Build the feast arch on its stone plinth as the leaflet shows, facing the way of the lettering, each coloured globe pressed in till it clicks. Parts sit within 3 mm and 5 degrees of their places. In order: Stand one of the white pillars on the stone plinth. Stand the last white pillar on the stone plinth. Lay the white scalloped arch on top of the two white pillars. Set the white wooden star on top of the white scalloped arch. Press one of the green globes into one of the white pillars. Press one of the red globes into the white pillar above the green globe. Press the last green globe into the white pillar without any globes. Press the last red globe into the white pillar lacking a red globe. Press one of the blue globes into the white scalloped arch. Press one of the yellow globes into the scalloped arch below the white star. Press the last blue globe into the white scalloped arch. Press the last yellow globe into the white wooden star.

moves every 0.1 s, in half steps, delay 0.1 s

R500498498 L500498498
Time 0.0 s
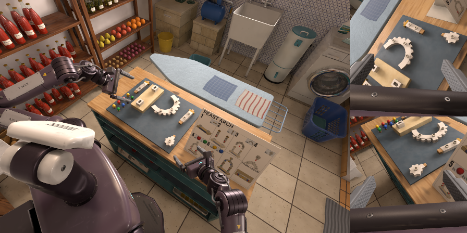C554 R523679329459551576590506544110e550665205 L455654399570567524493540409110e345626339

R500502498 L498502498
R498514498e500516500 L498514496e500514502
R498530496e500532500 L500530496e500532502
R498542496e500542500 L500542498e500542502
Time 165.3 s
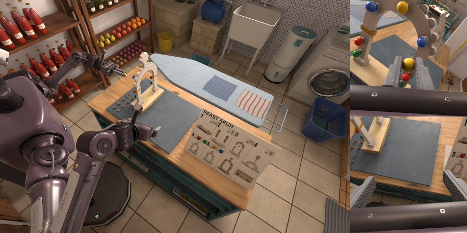C554 R478652347522571567595500469110e439629234 L435677459596514477484461409021e318700432

L528436526480498469500
L526440522482498469500
L525444520482500467500
L525446518482500467500
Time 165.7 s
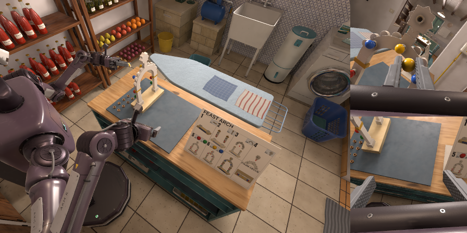C554 R478652347522571567595500469110e439628234 L441664464597488478474453415021e328703431

L523452514482500467500
L521456511482500467500e558518476
L521462507482500467500
L520466505482500469500
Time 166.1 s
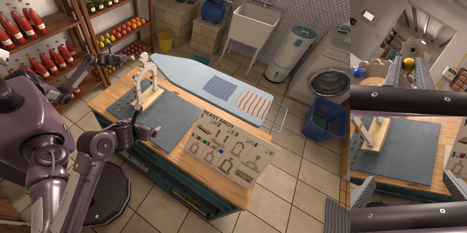C554 R478652347522571567595500469110e439629234 L447654468590461481462450423021e340707426

L522474498486500475500
L526482492491500481500
L529488484495500488500
L529494478498500496500
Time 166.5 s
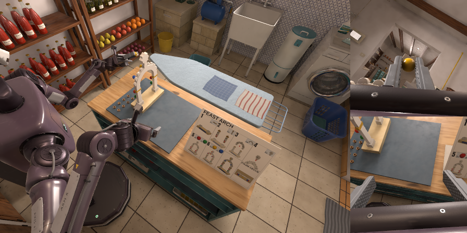C554 R478652347522571567595500469110e439629234 L453649467582444485453450427021e348708422

L517498485
hold
hold
hold
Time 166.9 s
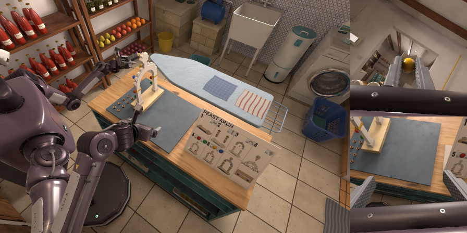C554 R478652347522571567595500469110e439629234 L457648464581444485452450428021e350708421

hold
L500500498
L502500496
L504498496
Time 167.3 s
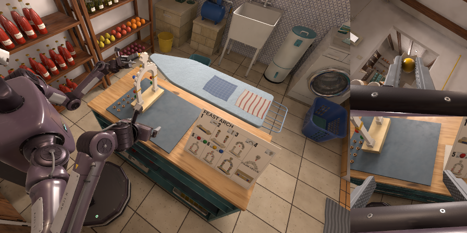C554 R478652347522571567595500469110e439629234 L457649464581444485452450428021e350708421

L506498496
L506500494
L504500494500500502500
L507498491502500504500
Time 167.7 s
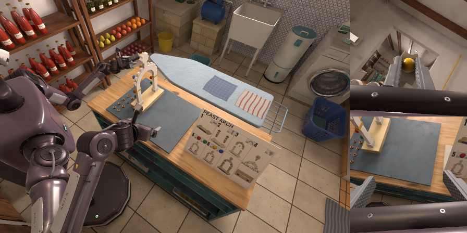C554 R478652347522571567595500469110e439629234 L459649463581444485452450428021e351708420

L513496489505500508500
L515496487507500510500
L515496487507500510500
L515496487507500510500
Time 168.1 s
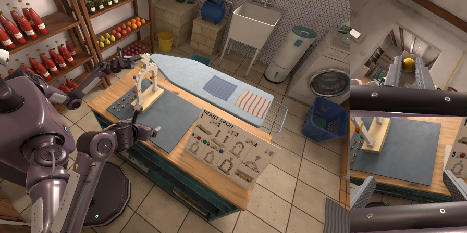C554 R478652347522571567595500469110e439629234 L462648461585449483455450426021e351707422

L515498489507500510500
L515498489507500510500e513492509
L515500487505500508500
L511500489502500506500
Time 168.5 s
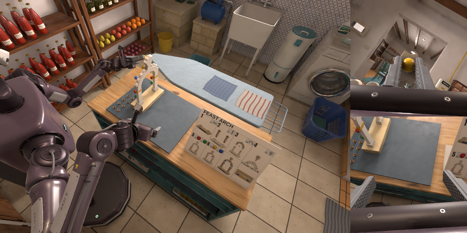C554 R478652347522571567595500469110e439629234 L466648458588456481459451423021e353706424

L506502494
hold
hold
hold
